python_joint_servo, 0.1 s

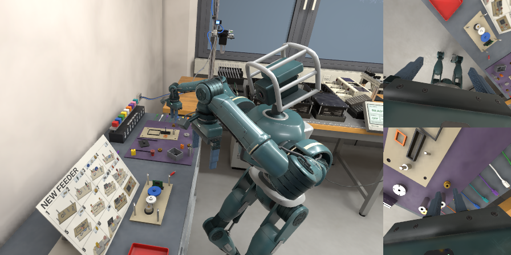R joints 65 110 -85 72 -76 76 -59, 180 -728 78, -1 0 -100, 33 -94 0, 28. L joints 117 27 -76 89 -64 115 -109, 403 105 382, 0 0 -100, 0 -100 0, 110. Torso joints 363. Base. Camera 721 656 824, -39 -79 -48, -91 41 5
right.servo_j([1.132, 1.925, -1.478, 1.254, -1.325, 1.323, -1.036])
right.gripper.move(0.028)
left.servo_j([2.049, 0.471, -1.322, 1.556, -1.108, 2.011, -1.895])
left.gripper.move(0.110)
torso.move(0.363)
base.move(0.000, 0.000, 0.000)

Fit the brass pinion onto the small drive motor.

right.servo_j([1.128, 1.915, -1.512, 1.242, -1.315, 1.287, -1.041])
left.servo_j([2.049, 0.472, -1.322, 1.557, -1.109, 2.011, -1.895])
